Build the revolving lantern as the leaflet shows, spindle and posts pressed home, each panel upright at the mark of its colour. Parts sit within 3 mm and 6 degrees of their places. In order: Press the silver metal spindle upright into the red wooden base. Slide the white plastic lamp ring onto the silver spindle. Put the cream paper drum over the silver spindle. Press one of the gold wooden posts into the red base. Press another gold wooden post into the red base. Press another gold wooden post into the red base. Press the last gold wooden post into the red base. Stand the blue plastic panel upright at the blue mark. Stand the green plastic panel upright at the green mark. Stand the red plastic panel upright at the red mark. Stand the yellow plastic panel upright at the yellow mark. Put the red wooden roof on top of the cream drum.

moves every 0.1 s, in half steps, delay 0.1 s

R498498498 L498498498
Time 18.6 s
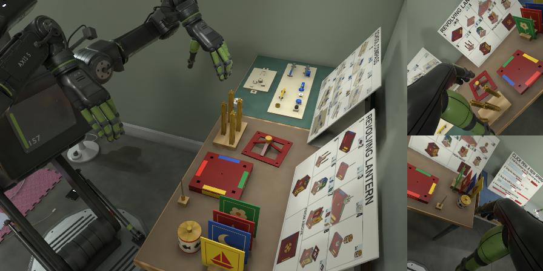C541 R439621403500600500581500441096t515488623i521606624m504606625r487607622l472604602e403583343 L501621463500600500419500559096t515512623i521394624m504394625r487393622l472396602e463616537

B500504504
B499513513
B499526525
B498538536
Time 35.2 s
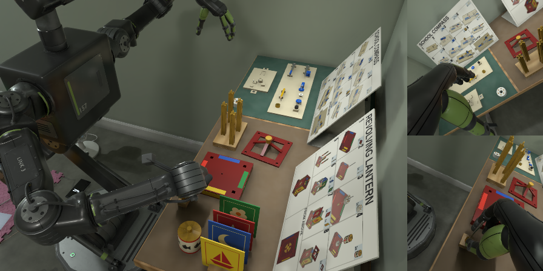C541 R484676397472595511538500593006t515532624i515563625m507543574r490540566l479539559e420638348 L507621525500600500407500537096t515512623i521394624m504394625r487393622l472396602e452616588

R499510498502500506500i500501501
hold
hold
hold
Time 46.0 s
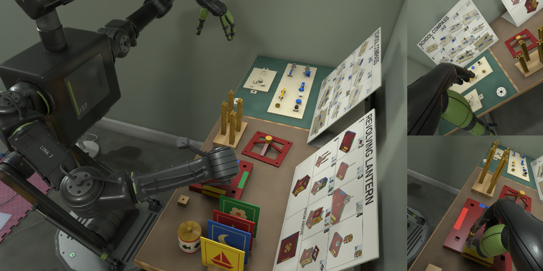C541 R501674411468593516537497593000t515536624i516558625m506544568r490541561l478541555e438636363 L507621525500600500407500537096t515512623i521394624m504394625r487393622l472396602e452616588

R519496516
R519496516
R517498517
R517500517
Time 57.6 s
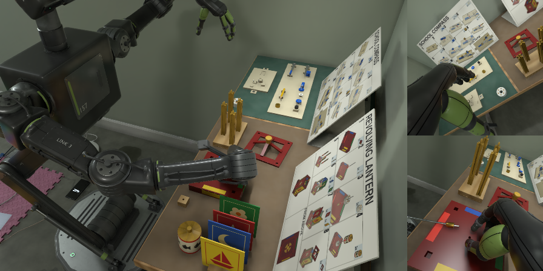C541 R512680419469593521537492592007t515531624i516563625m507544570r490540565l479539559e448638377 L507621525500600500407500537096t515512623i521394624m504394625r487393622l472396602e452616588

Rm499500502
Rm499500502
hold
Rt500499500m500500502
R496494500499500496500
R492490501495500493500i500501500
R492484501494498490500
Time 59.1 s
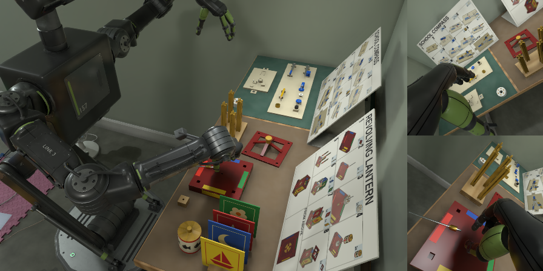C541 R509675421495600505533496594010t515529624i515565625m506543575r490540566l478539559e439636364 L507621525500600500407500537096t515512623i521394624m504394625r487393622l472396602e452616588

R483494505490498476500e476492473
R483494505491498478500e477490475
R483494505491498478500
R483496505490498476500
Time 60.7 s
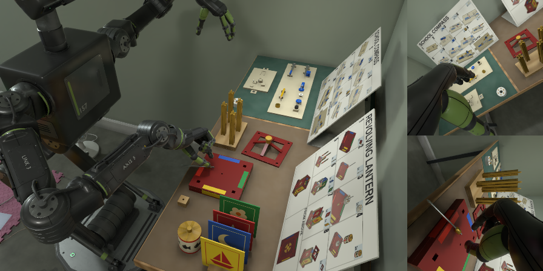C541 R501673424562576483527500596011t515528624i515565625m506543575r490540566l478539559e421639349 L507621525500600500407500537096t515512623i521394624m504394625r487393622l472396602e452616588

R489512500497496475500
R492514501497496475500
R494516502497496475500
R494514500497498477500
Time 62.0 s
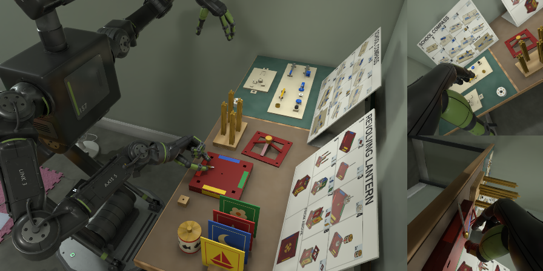C541 R499679426585550483522497598011t515528624i515565625m506543575r490540566l478539559e410655349 L507621525500600500407500537096t515512623i521394624m504394625r487393622l472396602e452616588

R497506499t500504499i500497499
R499506498t501508498i501493498m500500497r500500497l501501498
R499504498t500499501i500500501m500500501r500500501l501500500
R499504498t500501500i500499500m500500501r499500500
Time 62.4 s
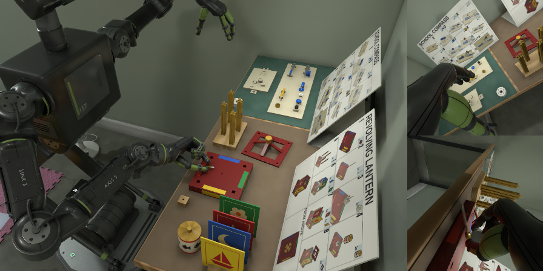C541 R499680426585550483522497598005t515533623i516561624m506543573r490540565l479539559e410656349 L507621525500600500407500537096t515512623i521394624m504394625r487393622l472396602e452616588

R499506498t500505499i500495499m500500498r500500498l500500499
Rt500498501i499502501m500500501r500500501l500500501
Ri499503501m500500501r500500501
Rt500494502i499505502
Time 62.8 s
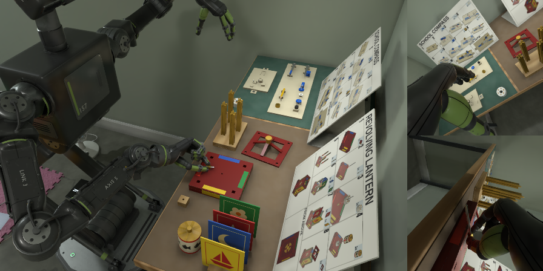C541 R499681425585550483522497598000t515536623i516559624m506543572r490540564l479539558e410656349 L507621525500600500407500537096t515512623i521394624m504394625r487393622l472396602e452616588

Rt500497500i500502500
Rt500499500
R499500498
hold
R500500500
hold
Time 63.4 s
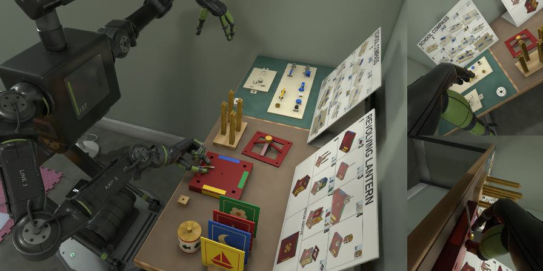C541 R499681425585550483522497598008t515530625i515563625m506543574r490540566l479539560e410656349 L507621525500600500407500537096t515512623i521394624m504394625r487393622l472396602e452616588

hold
R497500499
Rt500506500i500496500
hold
Rt501506500i500496500
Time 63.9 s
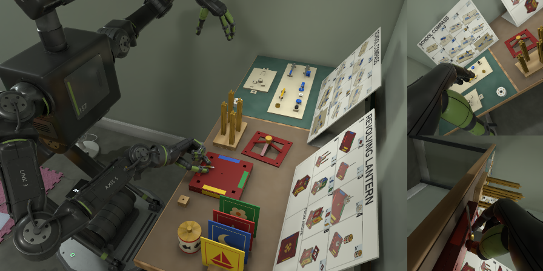C541 R499682426585550483522497598005t514532625i515562625m506543574r490540566l479539560e410657349 L507621525500600500407500537096t515512623i521394624m504394625r487393622l472396602e452616588

Rt501506500i501495500
Rt501506500
Rt501502499i500498499
Rt501505498i500495498m500500498r500500498l500501498
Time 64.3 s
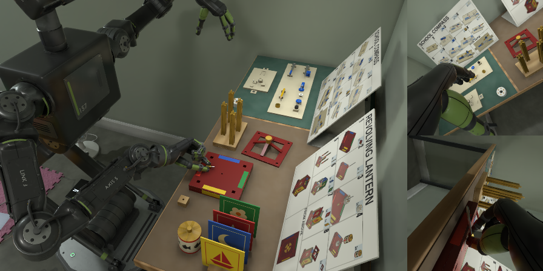C541 R499681426585550483522497598000t514537625i516559626m506543574r490540566l479539560e410657349 L507621525500600500407500537096t515512623i521394624m504394625r487393622l472396602e452616588

Rt501504498i500496498m500500497r500500497l500500497
Rt501507498i501494499
Rm500500497r500500497l500500498
Rm500500497r500501498l500501498
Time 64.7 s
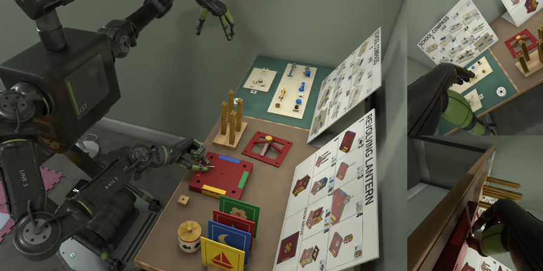C541 R499682426585550483522497598000t514537624i516559626m506543572r490540563l479539557e410657349 L507621525500600500407500537096t515512623i521394624m504394625r487393622l472396602e452616588

hold
hold
R499496498
R499494496
R499494496
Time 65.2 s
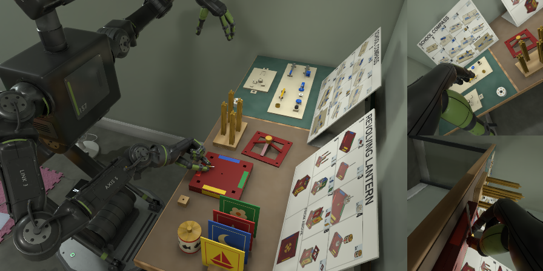C541 R499681426585550483522497598000t514537624i516559626m506544569r490541562l478540555e410656349 L507621525500600500407500537096t515512623i521394624m504394625r487393622l472396602e452616588

R501494497
R501494497
R499494498
hold
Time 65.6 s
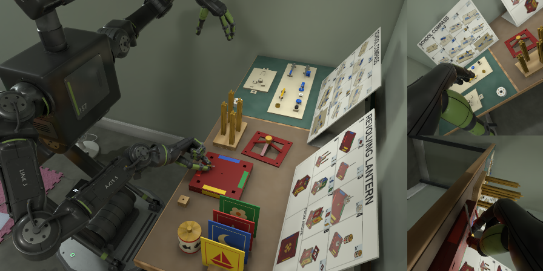C541 R499680425585550483522497598000t514537624i516559626m506544569r490541562l478540555e410656349 L507621525500600500407500537096t515512623i521394624m504394625r487393622l472396602e452616588

hold
hold
R500494500500500504500
R500490500499500509500e517472495
R500486500501500514500
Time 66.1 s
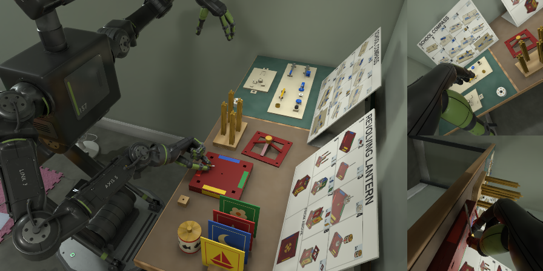C541 R499680425584551483522497598000t514537624i516559626m506544569r490541562l478540555e410655349 L507621525500600500407500537096t515512623i521394624m504394625r487393622l472396602e452616588

R502484499502502521500
R504482499503502529500
R504480499504502533500
R504482499506504532500
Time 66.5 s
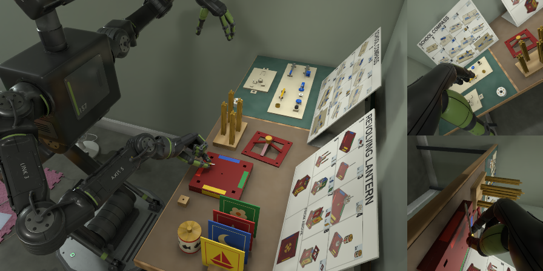C541 R500677426575563483523499597000t514537624i516559626m506544569r490541562l478540555e416645348 L507621525500600500407500537096t515512623i521394624m504394625r487393622l472396602e452616588

R504484499508506531500
R503484497512508530500t502505499i501494498m500500499r500500499
R503484497514508529500
R506486498514508529500
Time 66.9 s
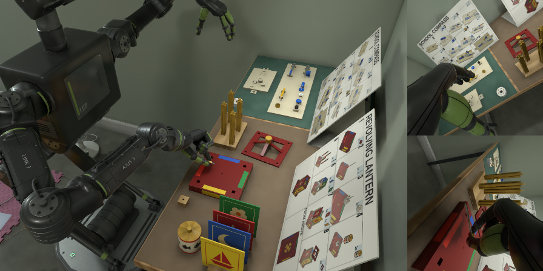C541 R500675425558580484527499596000t515537625i516558626m506544569r490541561l478540555e422637349 L507621525500600500407500537096t515512623i521394624m504394625r487393622l472396602e452616588

R507488497513510532500
R509490496513512532500
R509488496514512531500
R509488494514512529500t500506498
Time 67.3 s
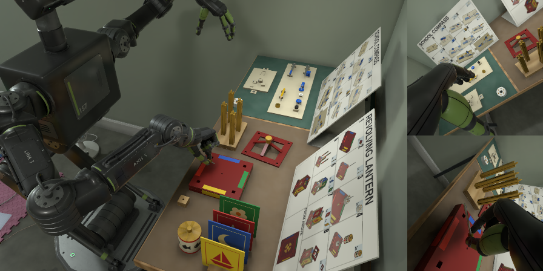C541 R501673425537592489534497594000t515536625i516558626m506544568r490541561l478540555e426633351 L507621525500600500407500537096t515512623i521394624m504394625r487393622l472396602e452616588

R510490494514514529500
R510492494514514529500
R510492494514514529500
R510494494513516527500e516490513
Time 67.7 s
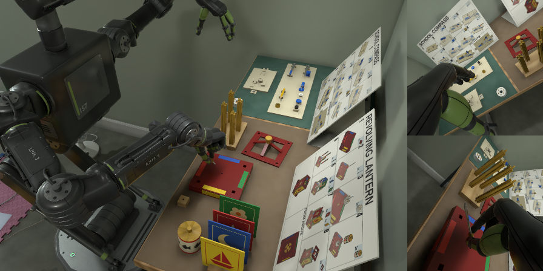C541 R503672424515599497544496590000t515536625i516558626m506544568r490541561l478540555e430632355 L507621525500600500407500537096t515512623i521394624m504394625r487393622l472396602e452616588

R508494493512516525500e516492513
R508494493510514524500
R507498495510514524500
R508498493511516522500
